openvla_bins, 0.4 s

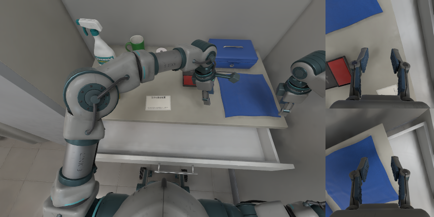R 486 -6 556, 34 51 79, -39 84 -37, 46. L 194 -50 580, 36 52 78, -39 84 -38, 46. Base. Camera 1504, 0 -47 -88

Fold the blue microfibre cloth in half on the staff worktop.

159 137 161 112 109 61 107 189 160 151 110 110 62 107 128 128 128
